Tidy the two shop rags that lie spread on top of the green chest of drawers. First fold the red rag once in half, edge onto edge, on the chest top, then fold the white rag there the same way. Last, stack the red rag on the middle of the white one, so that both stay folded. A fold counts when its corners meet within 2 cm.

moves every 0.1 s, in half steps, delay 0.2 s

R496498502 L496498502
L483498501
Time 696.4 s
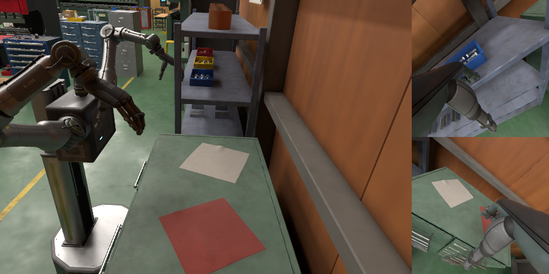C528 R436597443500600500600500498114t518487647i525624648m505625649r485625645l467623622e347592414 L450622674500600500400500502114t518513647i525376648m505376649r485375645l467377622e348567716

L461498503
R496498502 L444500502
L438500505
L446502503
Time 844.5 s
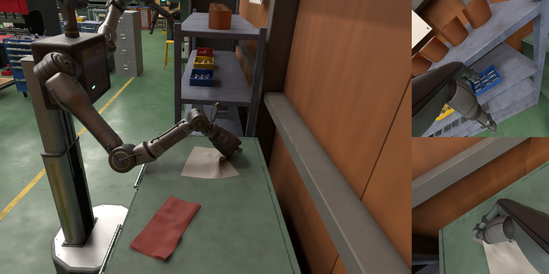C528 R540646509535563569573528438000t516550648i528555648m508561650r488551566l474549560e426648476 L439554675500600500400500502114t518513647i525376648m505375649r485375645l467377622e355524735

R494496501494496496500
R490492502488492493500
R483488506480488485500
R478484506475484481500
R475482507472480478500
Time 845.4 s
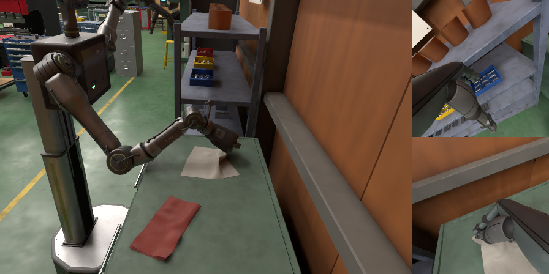C528 R537644510536570561582507444000t516550649i528555648m508561650r488551566l474549560e423651477 L439554675500600500400500502114t518513647i525376648m505375649r485375645l467377622e355524735

R469490510472480478500
R467494509468484480500
R465498510465488481500
R466500512462492480500
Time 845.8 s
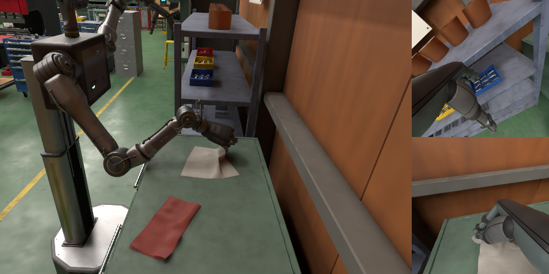C528 R532642511538576553588487455000t516550649i528555648m508561650r488551566l474549560e419655478 L439554675500600500400500502114t518513647i525376648m505375649r485375645l467377622e354523735

R464504513463494482500
R462506513461494483500
R461508512461494483500
R460510514460494481500
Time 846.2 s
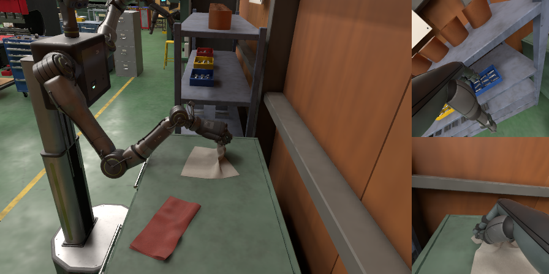C528 R527643513544581538588468465000t516550649i528555648m508561650r488551566l474549560e414660484 L439554675500600500400500502114t518513647i525376648m505375649r485375645l467377622e354523735

R461512512461494483500
R463512511464494484500
R467510509466496485500
R473508508474496488500
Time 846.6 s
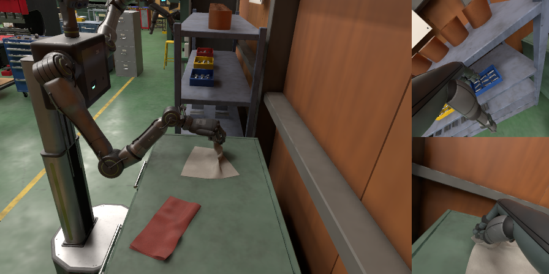C528 R521644515552583521585453477000t516550649i528555648m508561650r488551566l474549560e406667493 L439554675500600500400500502114t518513647i525376648m505375649r485375645l467377622e354523735

R480506505482498491500
R487502501489498494500
R493500499
hold
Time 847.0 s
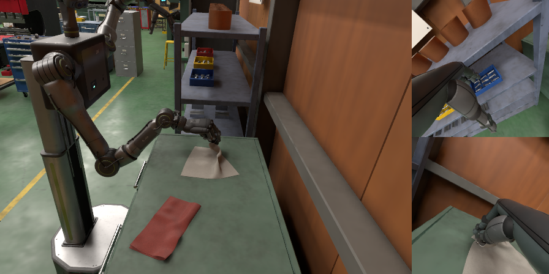C528 R517646516557582508582444488000t516550649i528555648m508561650r488551566l474549560e399671501 L439554675500600500400500502114t518513647i525376648m505375649r485375645l467377622e354523735

hold
hold
R506494504499494498500
R518488509498490496500
R530478517496482495500
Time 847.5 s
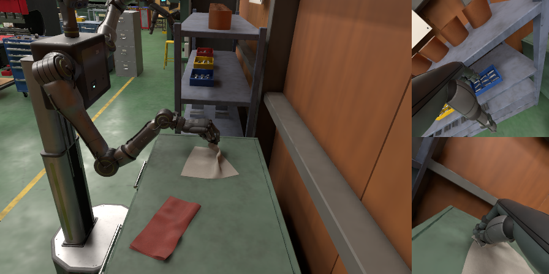C528 R516646516558581506581443490000t516550649i528555648m508561650r488551566l474549560e398672502 L439554675500600500400500502114t518513647i525376648m505375649r485375645l467377622e354523735

R539474522493476494500
R544474523492472493500
R546480523491472491500
R543494522492474488500
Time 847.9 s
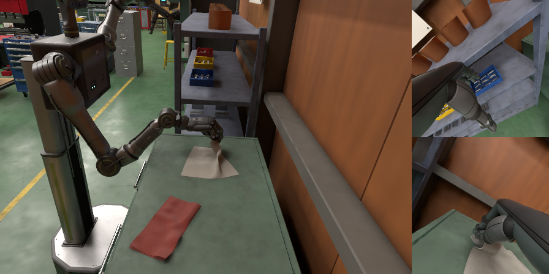C528 R521644519559580509581441498000t516550649i528555648m508561650r488551566l474549560e403669499 L439554675500600500400500502114t518513647i525376648m505375649r485375645l467377622e354523735

R539510522492476488500
R519530513496482491500
R499540503
R485538496
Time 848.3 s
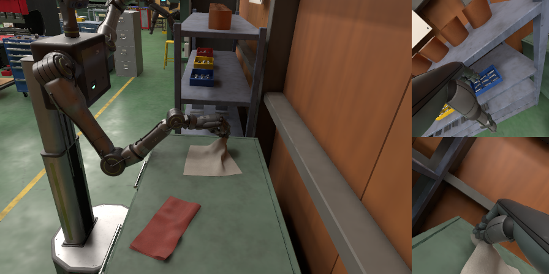C528 R529642523561578514576437514000t516550649i528555648m508561650r488551566l474549560e408666496 L439554675500600500400500502114t518513647i525376648m505375649r485375645l467377622e354523735

R482528495
R488518497
hold
hold
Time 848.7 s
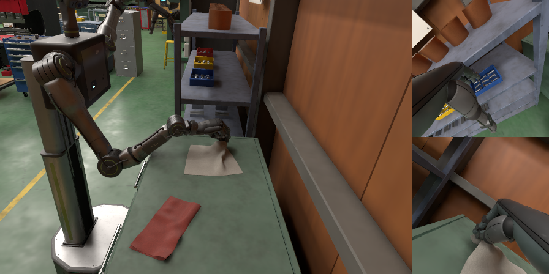C528 R528648524562577516574436518000t516550649i528555648m508561650r488551566l474549560e405668495 L438554675500600500400500502114t518513647i525376648m505375649r485375645l467377622e354523735

hold
hold
Rt504517493i499499499m499494495r500499502l501499502
Rt503499498i502513503m499506498r500498504l501499504
Rt502486500i501519502m499514499r500497509l501498508
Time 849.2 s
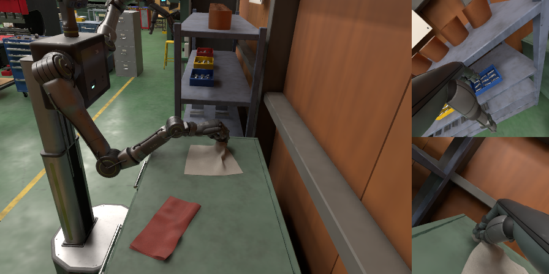C528 R528649524563576516574435518000t516550649i528555648m508561650r488551566l474549560e404668495 L438554675500600500400500502114t518513647i525376648m505375649r485375645l467377622e354523735

Rt502483500i501519501m499514500r500498506l500498505
Ri500514500l500499502
Rt500495500i500506499m500503500r500500502l500500502
Rr500500503
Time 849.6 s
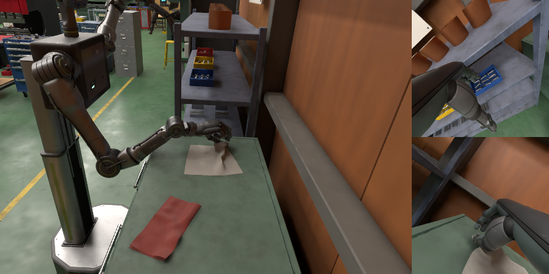C528 R528649524563576516574435518020t518537648i528573650m507576649r488548575l474547567e404668495 L438554675500600500400500502114t518513647i525376648m505375649r485375645l467377622e354523735

hold
Rr500500502l501500502
hold
Rr500500501
R498500496
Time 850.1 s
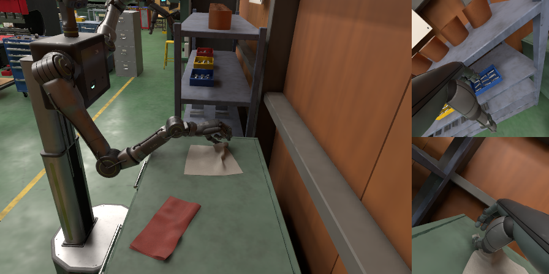C528 R528649524563576516574435518024t518534648i528576649m507577649r488548578l475547570e404668495 L438554675500600500400500502114t518513647i525376648m505375649r485375645l467377622e354523735

R499492498498500505500
R498480501496500511500
R501454502495500518500
R498436501492500526500
R502436495489500534500
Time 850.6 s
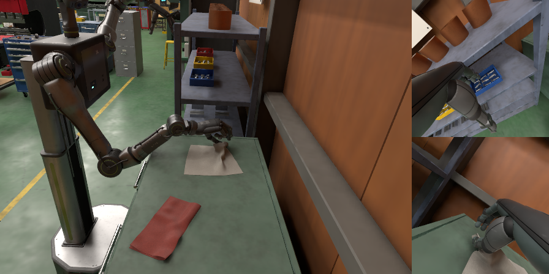C528 R528648524560579515576438519024t518534648i528576649m507577649r488548578l475547571e405668495 L439554675500600500400500502114t518513647i525376648m505375649r485375645l467377622e354523735

R507450488488500541500 L493498499
R516466477488500545500
R521474470489500547500
R523476465489500547500
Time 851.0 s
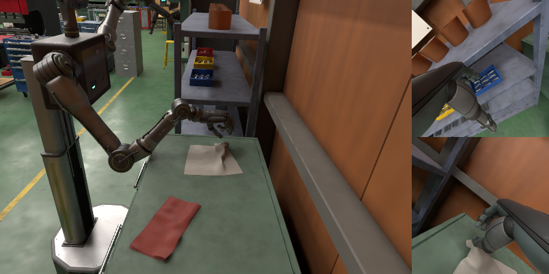C528 R528639523544589511587455521024t518534648i528576649m507577649r488548578l475547571e418659493 L439554675500600500400500502114t518513647i525376648m505375649r485375645l467377622e354523735

R523478465488500545500
R520478466490500540500
R516480473491500533500
R510486480493500523500
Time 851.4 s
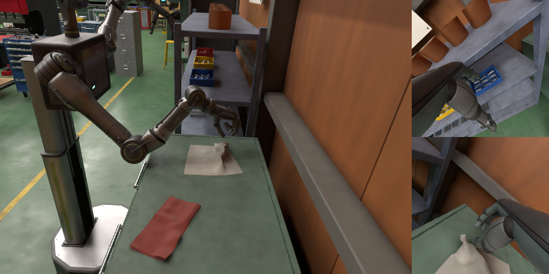C528 R531636518518598505595481523024t518534648i528576649m507577649r488548578l475547571e434644488 L439554675500600500400500502114t518513647i525376648m505375649r485375645l467377622e354523735

R507490486494500516500
hold
hold
R498498496
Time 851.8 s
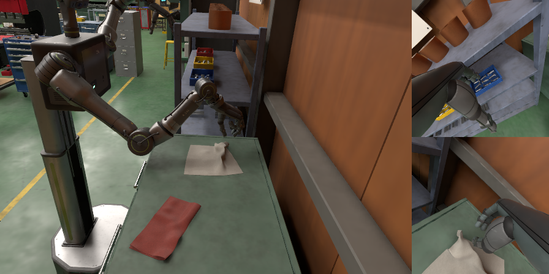C528 R533634515504600501597496524024t518534648i528576649m507577649r488548578l475547571e442634487 L439554675500600500400500502114t518513647i525376648m505375649r485375645l467377622e355524735

hold
hold
R491508485499500503500t500496500i500504500m500503500
R483520473499500507500t500493500i500508500m500507500
R476528463500500509500t500490500i500510500m500510500
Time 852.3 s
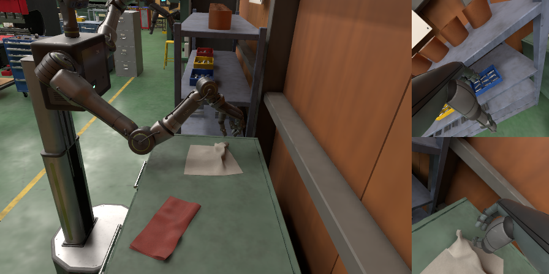C528 R533634514503600500597497524025t518534648i528576649m507577649r488548578l475547571e443633487 L439554675500600500400500502114t518513647i525376648m505375649r485375645l467377622e354523735

R474530459500500509500t500489500i500511500m500511500
R474528459498500510500t500489500i500511500m500511500
R474528459498500510500t500490500i500509500m500509500
R476532463498500510500t500494500
